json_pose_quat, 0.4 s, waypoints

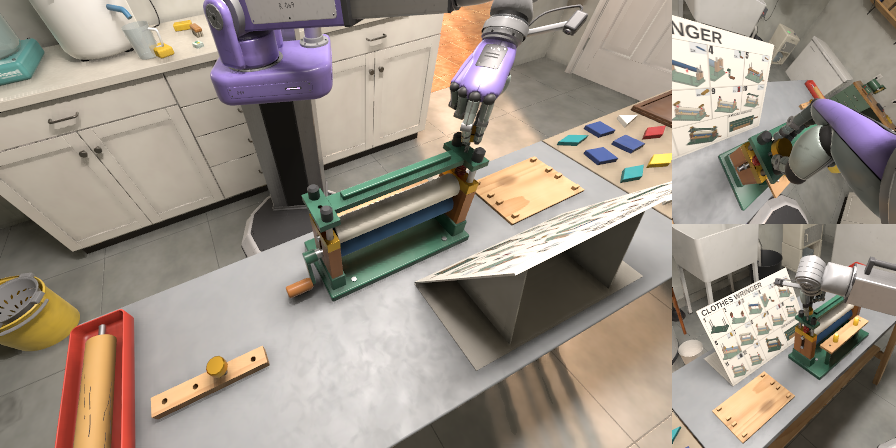R 525 476 268, 0 0 -100, 80 -60 0, 21, tips 12 29 121, 26 61 123, 7 69 124, -8 29 65, -17 31 57. Base. Camera 991 240 586, -65 -4 -76, 2 100 -7
{"arm": {"position": [0.525, 0.476, 0.268], "rotation": [0.002, 0.894, 0.448, -0.002], "gripper": 0.021, "thumb": [0.012, 0.029, 0.121], "index": [0.026, 0.061, 0.123], "middle": [0.007, 0.069, 0.124], "ring": [-0.008, 0.029, 0.065], "little": [-0.017, 0.031, 0.057]}, "base": [0.000, 0.000, 0.000]}

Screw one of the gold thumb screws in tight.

{"arm": {"position": [0.522, 0.472, 0.267], "rotation": [0.001, 0.897, 0.442, -0.005], "gripper": 0.024, "thumb": [0.011, 0.027, 0.122], "index": [0.025, 0.063, 0.122], "middle": [0.007, 0.071, 0.123], "ring": [-0.008, 0.030, 0.065], "little": [-0.017, 0.031, 0.058]}}
